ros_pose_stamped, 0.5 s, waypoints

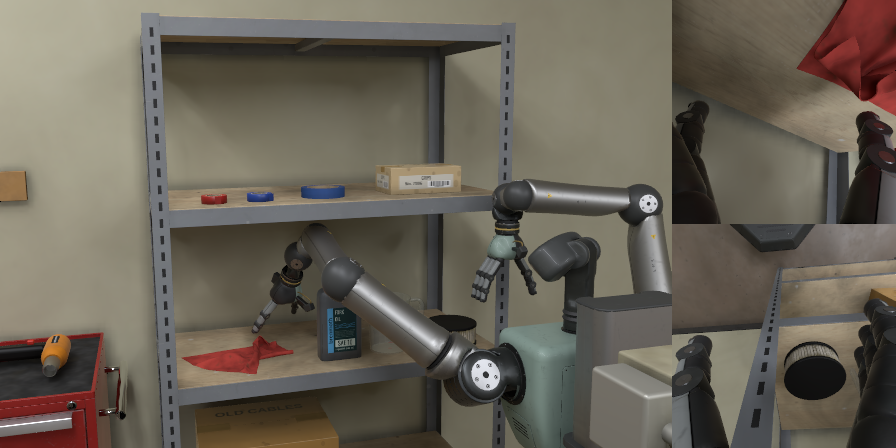R 303 36 189, 0 0 -100, 0 100 0, 126, tips 0 -75 145, 23 74 147, 0 74 147, -23 74 147. L 647 555 71, 50 18 -85, -53 84 -14, 126, tips 0 75 145, 23 -102 130, 0 -74 147, -23 -102 129. Camera -1202 902 623, 95 -27 -15, -27 -96 -1
right_pose: {position: {x: 0.3028, y: 0.0356, z: 0.1892}, orientation: {x: -0.001, y: -1.000, z: 0.001, w: 0.001}}
right_gripper: {position: 0.1261}
right_thumb: {thumb_x: 0.0000, thumb_y: -0.0753, thumb_z: 0.1451}
right_index: {index_x: 0.0230, index_y: 0.0736, index_z: 0.1467}
right_middle: {middle_x: 0.0000, middle_y: 0.0736, middle_z: 0.1467}
right_ring: {ring_x: -0.0230, ring_y: 0.0736, ring_z: 0.1467}
left_pose: {position: {x: 0.6466, y: 0.5555, z: 0.0711}, orientation: {x: -0.286, y: 0.917, z: 0.012, w: 0.278}}
left_gripper: {position: 0.1261}
left_thumb: {thumb_x: 0.0000, thumb_y: 0.0753, thumb_z: 0.1448}
left_index: {index_x: 0.0230, index_y: -0.1016, index_z: 0.1302}
left_middle: {middle_x: 0.0000, middle_y: -0.0739, middle_z: 0.1468}
left_ring: {ring_x: -0.0230, ring_y: -0.1023, ring_z: 0.1290}

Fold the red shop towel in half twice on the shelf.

right_pose: {position: {x: 0.3029, y: 0.0352, z: 0.1892}, orientation: {x: -0.001, y: -1.000, z: 0.001, w: 0.001}}
left_pose: {position: {x: 0.6125, y: 0.6171, z: 0.0811}, orientation: {x: -0.269, y: 0.895, z: 0.016, w: 0.355}}
left_thumb: {thumb_x: 0.0000, thumb_y: 0.0754, thumb_z: 0.1451}
left_index: {index_x: 0.0230, index_y: -0.1028, index_z: 0.1294}
left_middle: {middle_x: 0.0000, middle_y: -0.0736, middle_z: 0.1469}
left_ring: {ring_x: -0.0230, ring_y: -0.1022, ring_z: 0.1293}
